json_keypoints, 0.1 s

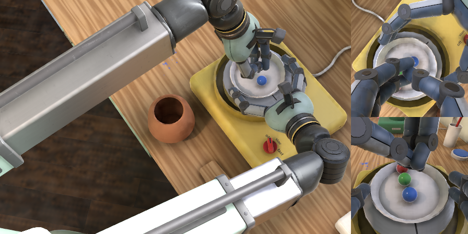R 546 -396 114, 76 54 -38, 60 -79 9, 103, tips 0 -61 145, 12 59 147, -12 60 146. L 552 -387 156, 4 -33 -94, -99 13 -9, 0, tips 0 -1 142, 12 -2 145, -12 -1 145. Camera 30 -410 1110, 37 15 -91, 19 -98 -9
{"right": {"points": [455.6, -460.2, 158.8, 509.1, -347.3, 108.1, 583.5, -444.6, 119.2], "thumb": [0.0, -60.8, 145.3], "index": [11.5, 58.7, 146.9], "middle": [-11.5, 59.9, 146.4]}, "left": {"points": [546.8, -347.0, 269.6, 541.7, -385.4, 155.6, 561.4, -388.0, 157.3], "thumb": [0.0, -0.7, 142.5], "index": [11.5, -1.9, 144.7], "middle": [-11.5, -1.5, 144.5]}}

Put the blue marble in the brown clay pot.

{"right": {"points": [455.5, -460.0, 159.0, 509.7, -347.9, 108.1, 582.9, -444.0, 119.1], "thumb": [0.0, -60.3, 146.2], "index": [11.5, 59.1, 147.2], "middle": [-11.5, 58.5, 146.9]}, "left": {"points": [550.0, -344.7, 266.1, 545.3, -387.4, 153.7, 565.1, -390.0, 155.6], "thumb": [0.0, 10.8, 143.0], "index": [11.5, -11.9, 145.2], "middle": [-11.5, -11.5, 145.0]}}
